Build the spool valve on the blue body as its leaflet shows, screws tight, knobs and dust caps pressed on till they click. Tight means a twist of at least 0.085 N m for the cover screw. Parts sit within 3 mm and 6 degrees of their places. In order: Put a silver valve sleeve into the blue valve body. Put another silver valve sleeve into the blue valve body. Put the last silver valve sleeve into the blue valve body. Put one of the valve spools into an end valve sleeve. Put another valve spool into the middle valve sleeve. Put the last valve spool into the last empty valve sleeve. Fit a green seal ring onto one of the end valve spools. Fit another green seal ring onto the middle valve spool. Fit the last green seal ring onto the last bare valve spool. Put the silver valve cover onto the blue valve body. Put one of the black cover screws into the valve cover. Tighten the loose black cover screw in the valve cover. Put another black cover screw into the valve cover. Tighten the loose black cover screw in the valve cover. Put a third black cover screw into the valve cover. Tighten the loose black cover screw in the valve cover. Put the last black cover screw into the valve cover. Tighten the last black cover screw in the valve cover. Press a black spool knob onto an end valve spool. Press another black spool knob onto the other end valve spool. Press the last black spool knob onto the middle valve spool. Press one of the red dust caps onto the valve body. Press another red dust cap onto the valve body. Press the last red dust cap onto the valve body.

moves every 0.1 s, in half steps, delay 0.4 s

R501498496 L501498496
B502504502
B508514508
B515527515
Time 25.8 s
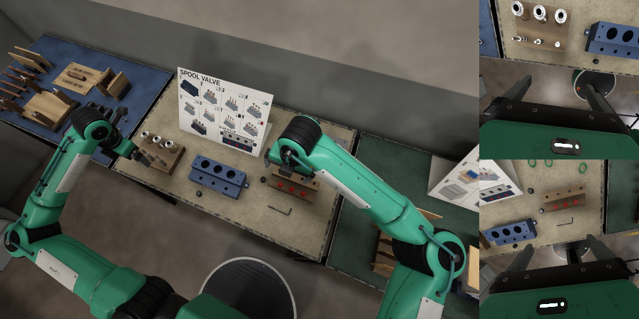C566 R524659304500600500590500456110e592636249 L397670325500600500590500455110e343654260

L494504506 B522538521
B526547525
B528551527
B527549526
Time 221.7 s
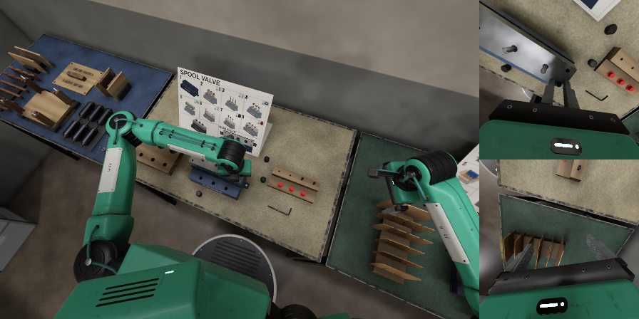C566 R600680292500600500499500600110e621643204 L484704316500600500600500496009e395653343

L496500499500546500500
L496500499500590500500
L496500499500606500500e500496500
L498500499500606500500
L498500499500608500500
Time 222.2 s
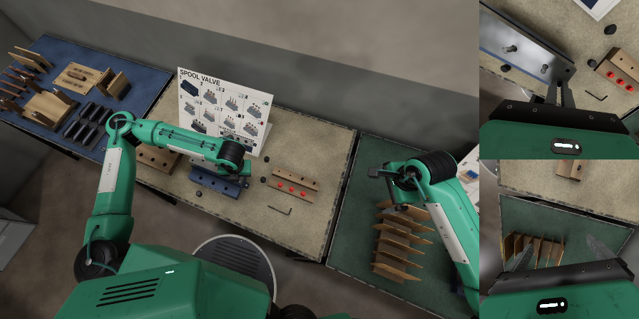C566 R600680292500600500499500600110e621643204 L484704316500600500599500484009e395653343

L498498499500608500500
L498498499500608500500
L498498499500608500500
L498498499501608498500e500494500
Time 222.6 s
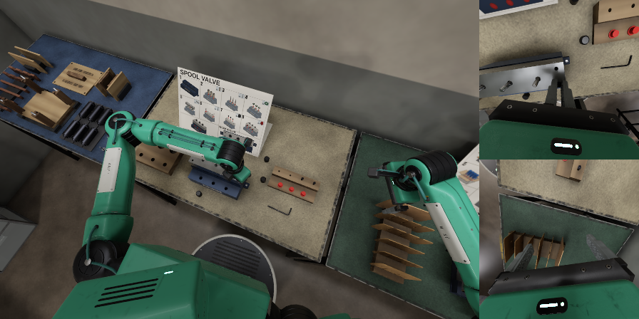C566 R599680292500600500499500600110e621643203 L484704316500600500558500419009e394653343

L498498499501608498500
L499498497502608501500
L499498497502610501500
L499498497500608500500
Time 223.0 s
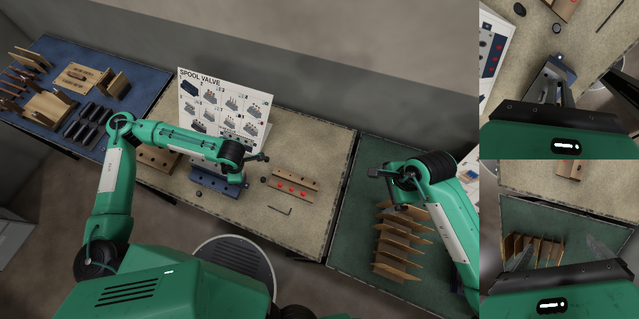C566 R599680292500600500499500600110e621643204 L484704316500600499482499402009e394653343

L497498497499608497500e501500498
L497498497499608497500
L497498497500608500500
L497498497500608500500
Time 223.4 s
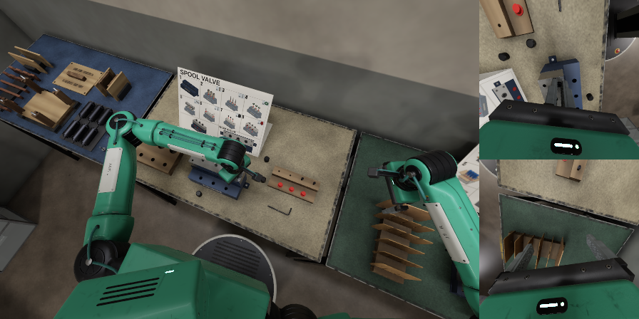C566 R600680292500600500499500600110e621644204 L484704316499600500417500444009e395653343

L497498497500608500500
L497498497500608500500e497498501
L497498497500608500500
L497498497500610500500
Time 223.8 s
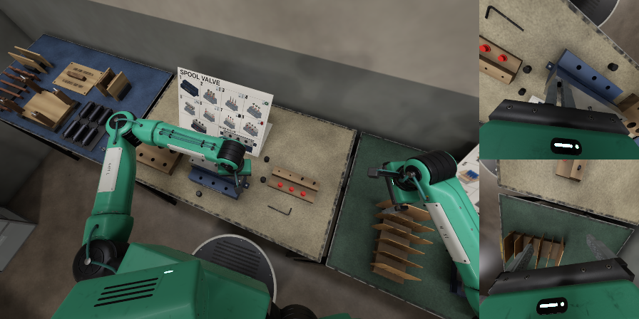C566 R600680292500600500499500600110e621643203 L484704316500600500402500521009e395653343

L497498497500610500500
L497498497500608500500e497498501
L496498499500600500514
L496498499500564500509
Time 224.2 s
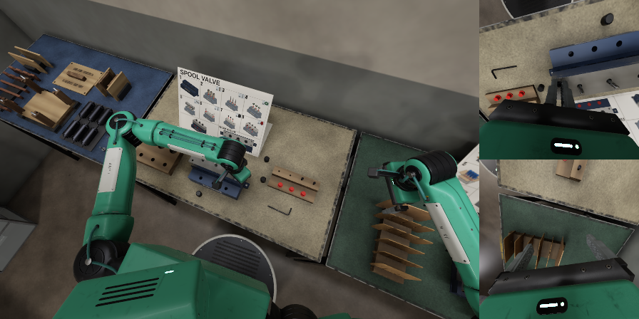C566 R600680292500600500499500600110e621643203 L484704316500600500447500585009e395653343

hold
hold
L496500499500492500500
L498498499500456500500
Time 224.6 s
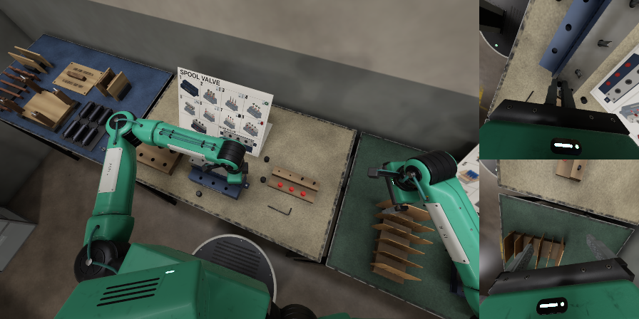C566 R600680292500600500499500600110e621644204 L484704316500600500511500599018e395653343

L499498497500416500500
L499498497500396500500e502496501
L496498499500392500500
L496498499500392500500
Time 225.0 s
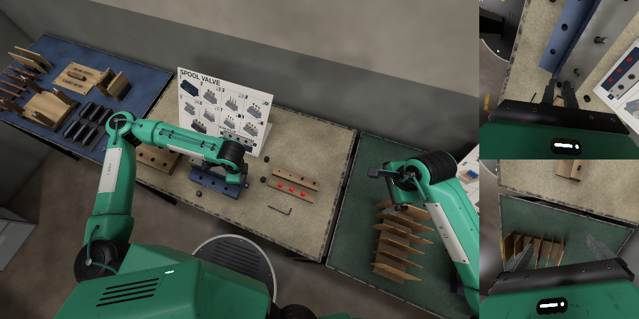C566 R600680292500600500499500600110e621644204 L484704316500600500499500600018e395653343

L498498499500392500500
L498498499500392500500
L498498499500392500500e500500500
L496498499500392500500
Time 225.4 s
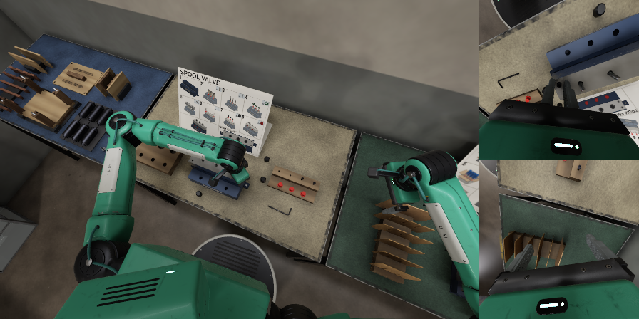C566 R600680292500600500499500600110e621644204 L484704316500600500429500570018e395653343

L497500497500392500500
L497500497500392500500e504498499
L498498499500394500500
L498498499500394500500
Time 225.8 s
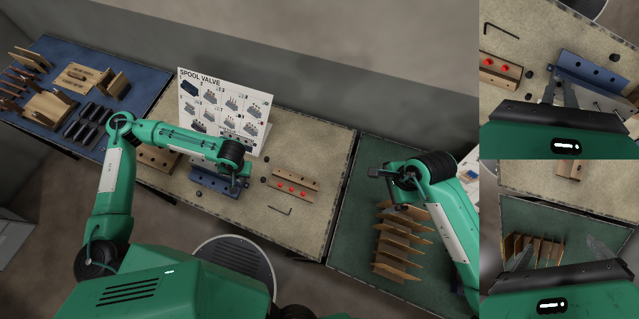C566 R600680292500600500499500600110e621643203 L484704316500600500400500498018e395653343

L498498499500392500500
L498498499500392500500e504498499
L498498499500392500500
L496498499500392500500
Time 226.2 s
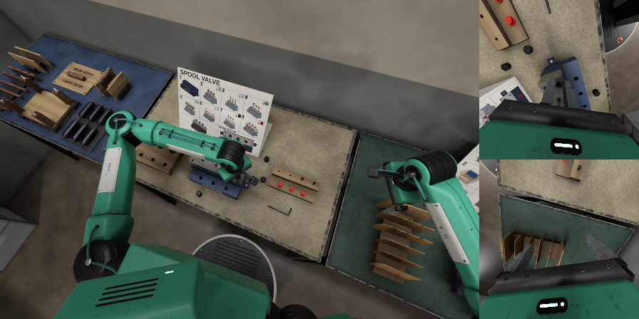C566 R600680292500600500499500600110e621643203 L484704316500600500431500428018e395653343

L496500499500392500500
L498498499500392500500e502496501
L498498499500392500500
L499498497500394500500
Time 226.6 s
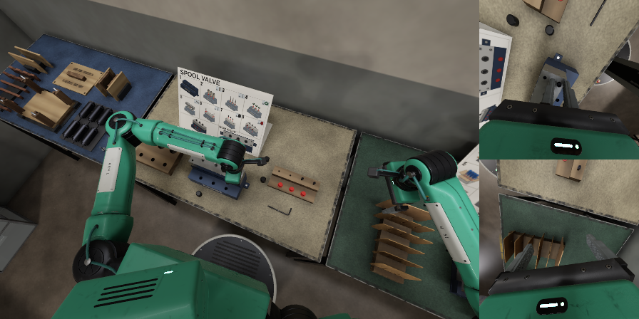C566 R600680292500600500499500600110e621643203 L484704316500600500504500400018e395653343

L499496497500394500500
L496498499500392500500
L496500499500398500500e500496500
L496500499501436498500
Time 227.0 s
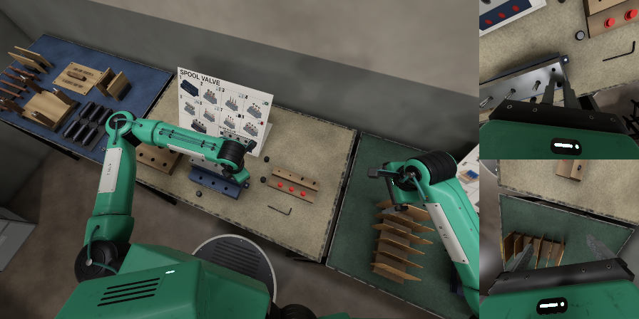C566 R600680292500600500499500600110e621644204 L484704316500600500574500433018e395653343

L498498499
hold
L498498499500500500482
hold
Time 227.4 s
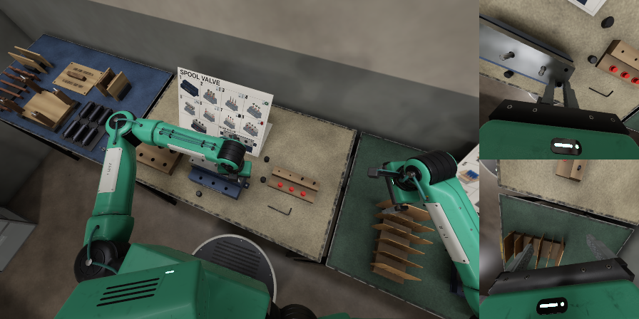C566 R600680292500600500499500600110e621644204 L484704316500600500600500493018e395652343

hold
hold
hold
hold
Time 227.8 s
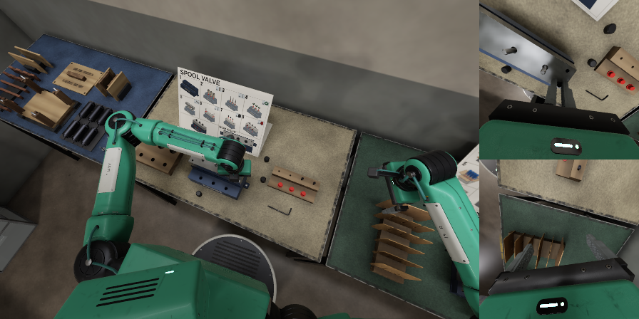C566 R600680292500600500499500600110e621644204 L484704316500600500600500494009e395652343

L498498499500544500500
L498500499500588500500
L498498499500606500500
L498498499500608500500
L498498499500608500500e497498501
L498498499500608500500
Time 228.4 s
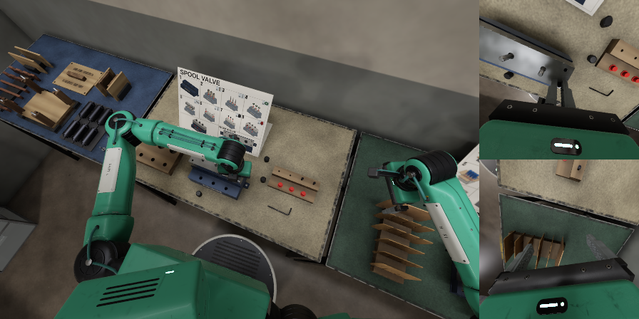C566 R600680292500600500499500600110e621644204 L484704316500600500593500464009e395653343

L496498499500608500500
L496498499500608500500e500500500
L496498499500608500500
L498498499500608500500
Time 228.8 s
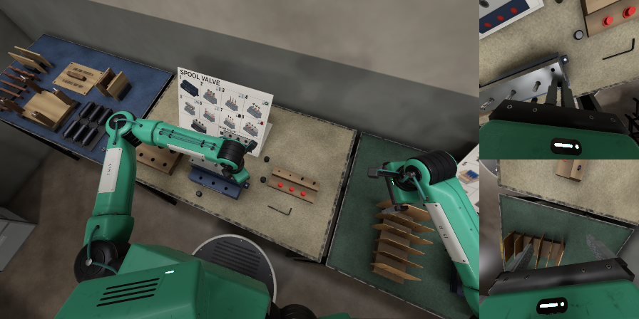C566 R600680292500600500499500600110e621644204 L484704316500600500539500408009e395653343

L498498499500608500500e502498501
L498498499501606498500
L496498499501606498500
L496498499501608498500
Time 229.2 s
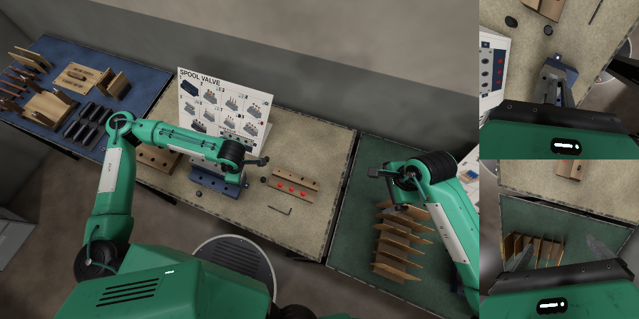C566 R600680292500600500499500600110e621643204 L484704316500600500462500408009e395653343

L496498499500608500500e504498499
L496498499500608500500
L498498499500608500500
L498498499501608498500e500496500
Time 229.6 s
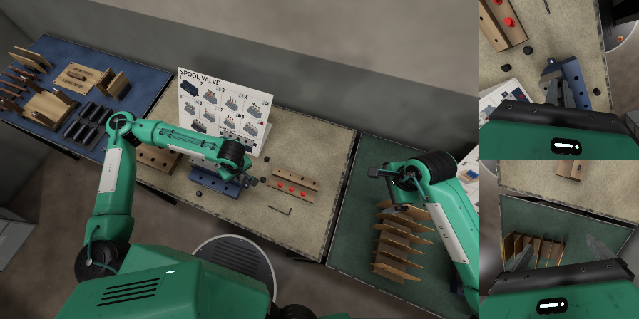C566 R600680292500600500499500600110e621644204 L484704316500600500407500462009e395653343

L498498499501608498500
L498498499501608498500
L496498499500608500500
L496498499500608500500
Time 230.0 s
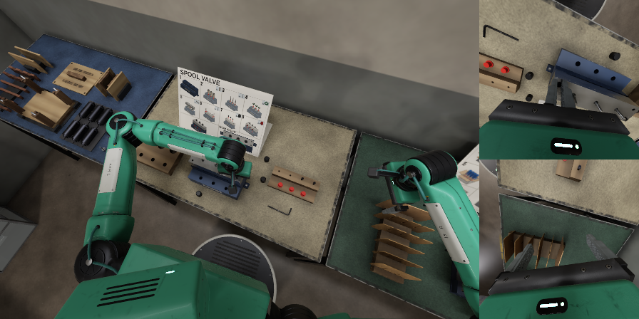C566 R599680292500600500499500600110e621644204 L484704316500600499408500540009e395653343

L496498499500606500500e500500500
L496498499501600498514
L497498497501564498509
L499498497500524500500
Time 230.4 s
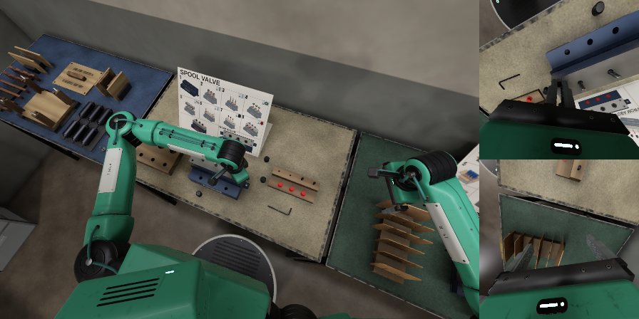C566 R600680292500600500499500600110e621644204 L484704316500600500465500594009e395653343

L498498499
L498498499500492500500
L496498499500456500500
L498498499500416500500e502496501
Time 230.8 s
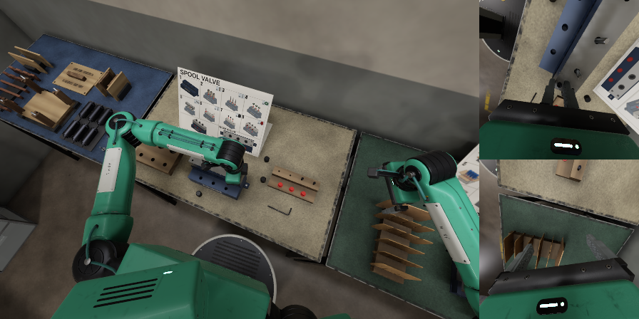C566 R599680292500600500499500600110e621643203 L484704316500600500512500599018e395653343

L498498499500396500500
L498498499500392500500
L498496499500392500500
L496498499500392500500
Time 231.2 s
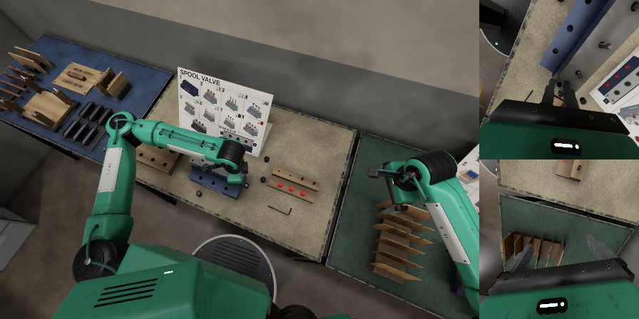C566 R599680292500600500499500600110e621643203 L484704316500600500481500598018e395653343

L497498497500392500500e500496500
L499500497500392500500
L498500499500394500500
L496500499500394500500
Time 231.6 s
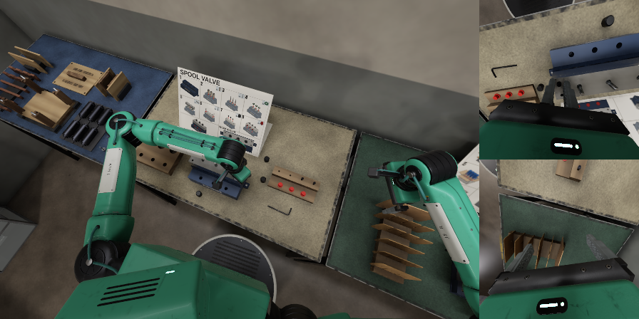C566 R600680292500600500499500600110e621644204 L484704316500600500416500555018e395653343

L496498499500392500500e500498500
L498498499500392500500
L498498499500392500500
L499498497500392500500
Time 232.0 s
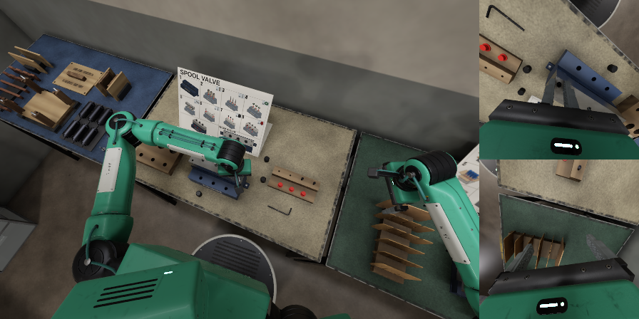C566 R600680292500600500499500600110e621643203 L484704316500600500402500479018e395653343

L497498497500394500500e502496501
L498498499500394500500
L498498499500392500500
L498496499500392500500
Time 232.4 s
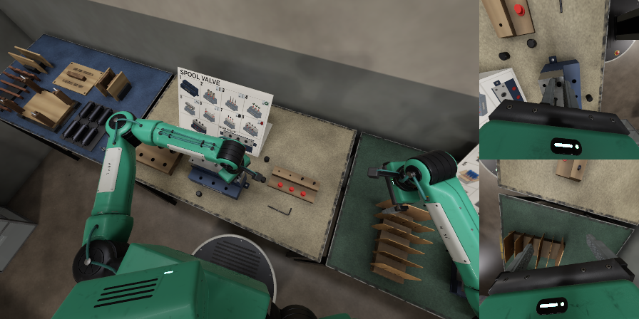C566 R600680292500600500499500600110e621643203 L484704316500600500447500415018e395653343

L497500497500392500500
L497500497500392500500e497498501
L498498499498394499500
L498498499500394500500
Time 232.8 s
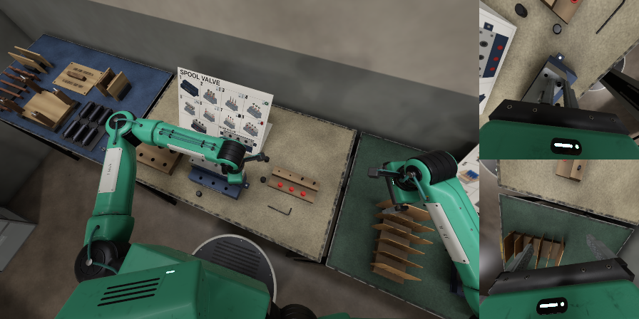C566 R600680292500600500499500600110e621644204 L484704316500600500523500403018e395653343

L496498499500392500500
L496498499500400500500e500496500
L498498499501436498500
hold
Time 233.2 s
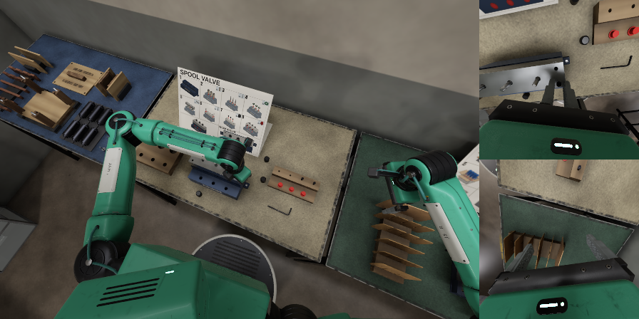C566 R600680292500600500499500600110e621644204 L484704316500600500585500448018e395653343

hold
L496498499500500500482
hold
hold
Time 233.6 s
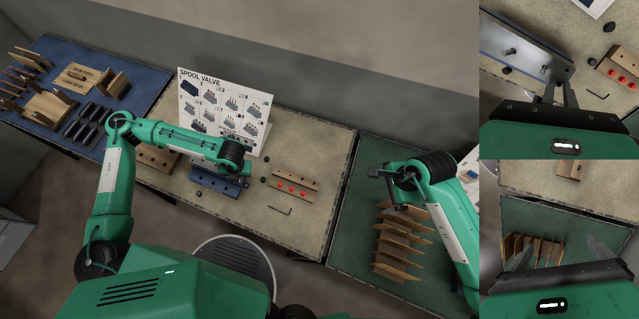C566 R600680292500600500499500600110e621644204 L484704316500600500600500493018e395652343

hold
hold
hold
L498500499500544500500
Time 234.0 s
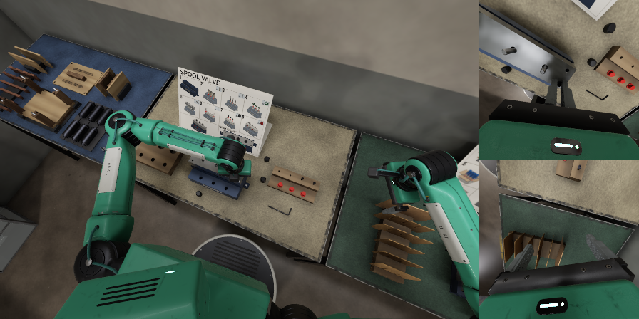C566 R600680292500600500499500600110e621644204 L484704316500600500600500493009e395652343

L496500499500588500500
L496500499500606500500
L496500499500608500500e500502500
L496500499500608500500
L496500499500608500500
L496500499500608500500e500498500
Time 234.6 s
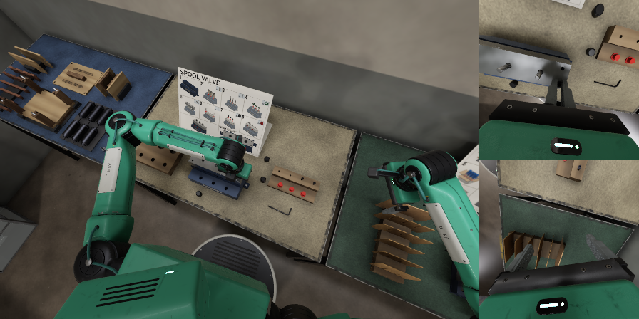C566 R600680292500600500499500600110e621644204 L484704316500600500584500446009e395653343

L496500499500608500500
L496500499500606500500
L496500499500608500500
L496500499500608500500
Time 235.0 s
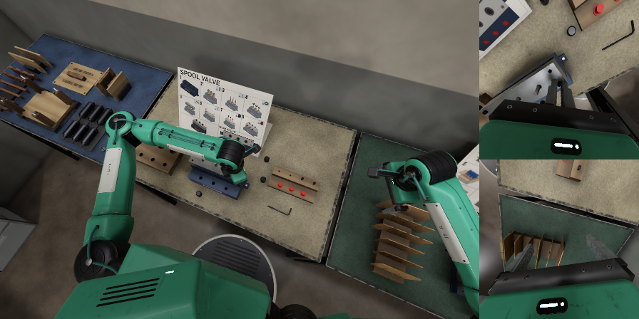C566 R600680292500600500499500600110e621643204 L484704316500600500519500402009e394653343

L496500499500608500500e504498499
L496500499500606500500
L496500499500608500500
L496500499500608500500
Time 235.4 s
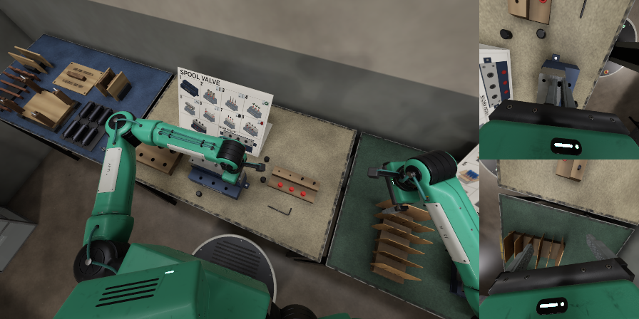C566 R600680292500600500499500600110e621643204 L484704316500600500444500417009e394653343

L497500497500608500500e502498501
L497500497501608498500
L497500497501608498500
L497500497500606500500
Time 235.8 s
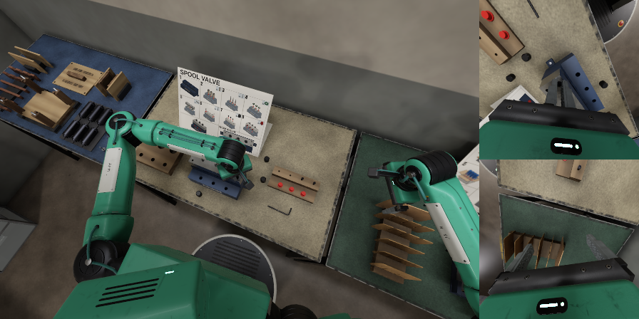C566 R600680292500600500499500600110e621643204 L484704316500600499402500482009e395653343

L497500497500606500500e504498499
L496500499500608500500
L496500499500608500500
L496500499500608500500
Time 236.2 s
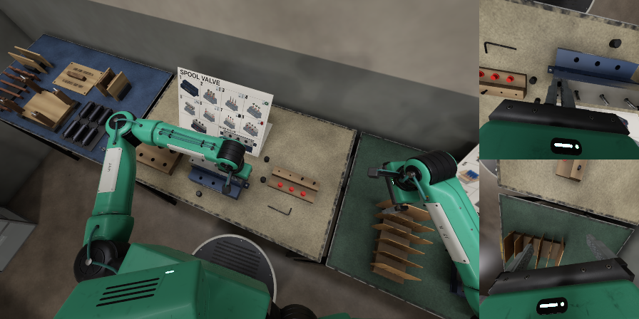C566 R600680292500600500499500600110e621643204 L484704316500600500418500558009e395653343

L496500499500600500514
L496500499500564500509
hold
hold
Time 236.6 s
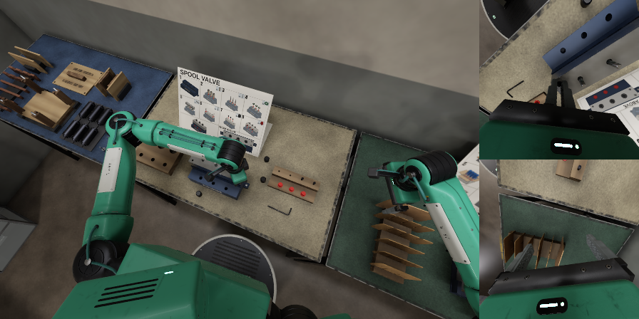C566 R600680292500600500499500600110e621643203 L484704316500600500484500599009e395653343

L498498499500492500500
L498496499500456500500e497494501
L499496497500416500500
L497498497500398500500
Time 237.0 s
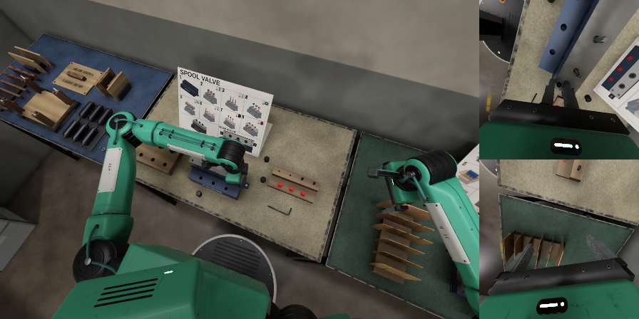C566 R599680292500600500499500600110e621643203 L484704316500600500512500599018e395654343

L496498499500394500500
L496500499500394500500e500496500
L498500499500392500500
L498498499500394500500
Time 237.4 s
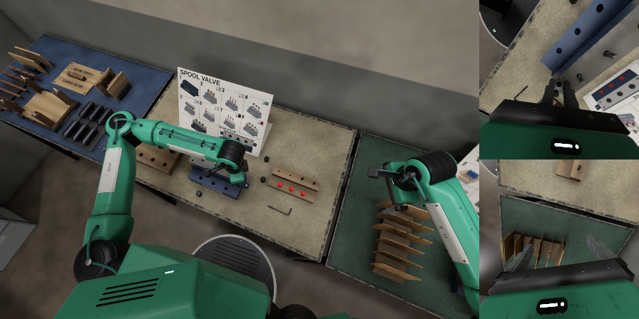C566 R600680292500600500499500600110e621643204 L484704316500600500462500593018e395653343

L498498499500394500500
L498498499500394500500
L497498497502392501500
L497498497502392501500e502496501
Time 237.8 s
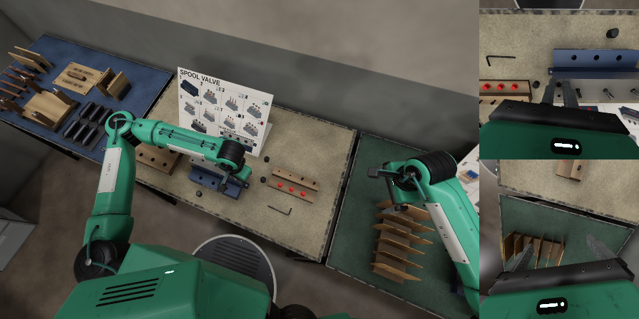C566 R600680292500600500499500600110e621644204 L484704316500600499408500539018e394653343

L499500497500394500500
L498498499500394500500
L498498499500394500500
L498498499500394500500e497496501
